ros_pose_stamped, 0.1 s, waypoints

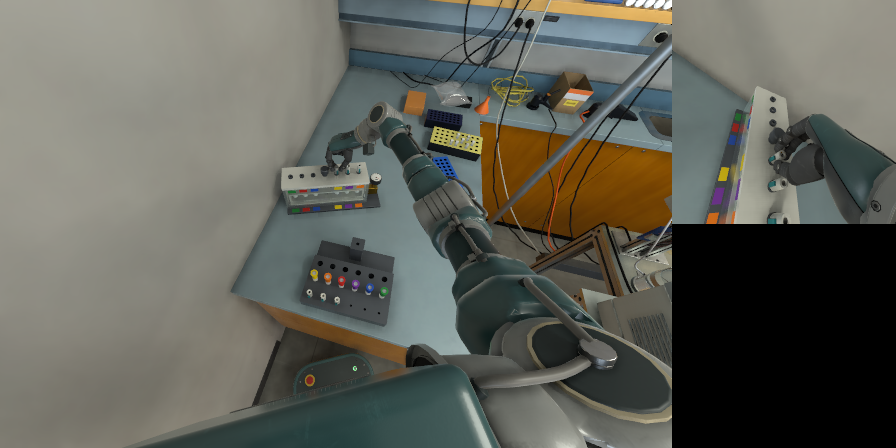R 690 -150 155, 1 11 -99, 47 88 10, 7, tips 14 35 125, 24 60 126, 6 55 126, -10 42 61, -21 40 55. Base. Head -13 58. Camera 122 -19 737, 51 -11 -85, -22 -98 0
pose: {position: {x: 0.6899, y: -0.1499, z: 0.1548}, orientation: {x: -0.243, y: -0.968, z: -0.054, w: 0.010}}
gripper: {position: 0.0070}
thumb: {thumb_x: 0.0144, thumb_y: 0.0354, thumb_z: 0.1245}
index: {index_x: 0.0243, index_y: 0.0597, index_z: 0.1258}
middle: {middle_x: 0.0063, middle_y: 0.0552, middle_z: 0.1256}
ring: {ring_x: -0.0102, ring_y: 0.0415, ring_z: 0.0605}
little: {little_x: -0.0212, little_y: 0.0403, little_z: 0.0547}
base: {forward: 0.0000, left: 0.0000, turn_left: 0.000}
head: {pan: -0.221, tilt: 1.012}

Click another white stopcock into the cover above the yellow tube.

pose: {position: {x: 0.6894, y: -0.1498, z: 0.1538}, orientation: {x: -0.247, y: -0.968, z: -0.052, w: 0.012}}
gripper: {position: 0.0161}
thumb: {thumb_x: 0.0143, thumb_y: 0.0310, thumb_z: 0.1244}
index: {index_x: 0.0242, index_y: 0.0641, index_z: 0.1258}
middle: {middle_x: 0.0063, middle_y: 0.0618, middle_z: 0.1253}
ring: {ring_x: -0.0104, ring_y: 0.0413, ring_z: 0.0600}
little: {little_x: -0.0208, little_y: 0.0403, little_z: 0.0547}
base: {forward: -0.0001, left: 0.0001, turn_left: 0.000}
head: {pan: -0.234, tilt: 1.008}
